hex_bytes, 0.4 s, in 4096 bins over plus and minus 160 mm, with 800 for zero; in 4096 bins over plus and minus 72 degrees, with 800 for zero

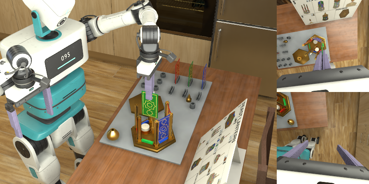R -360 829 918, 0 100 0, -57 0 -82, 128. L 35 838 1072, 1 100 0, -38 0 -93, 2. Base. Camera 1997, -1 61 79, 100 1 0

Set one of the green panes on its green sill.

8008008008008008000007BF80788B800800800FA4800800800
